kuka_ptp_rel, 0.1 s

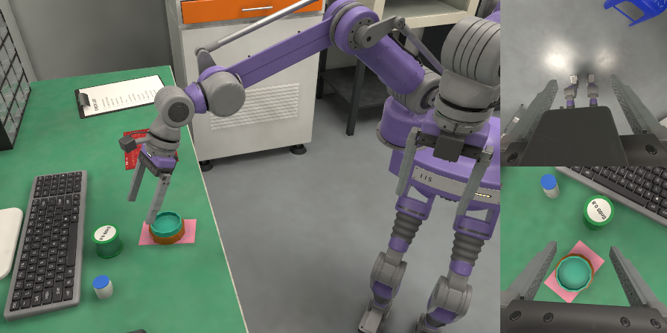R joints 35 45 99 12 56 165, 605 -597 99, 44 -18 -88, -39 -92 0, 80. L joints -25 25 74 -3 83 25, 495 -57 279, 0 0 -100, 0 -100 0, 80. Torso joints 280. Camera 1049 -64 715, -68 -39 -62, -49 87 -1

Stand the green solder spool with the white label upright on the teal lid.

R: PTP_REL {A1 0.12, A2 2.93, A3 -1.70, A4 0.31, A5 -2.32, A6 0.78}
L: PTP_REL {A1 0.01, A2 -0.09, A3 0.03, A4 0.00, A5 -0.02, A6 -0.01}
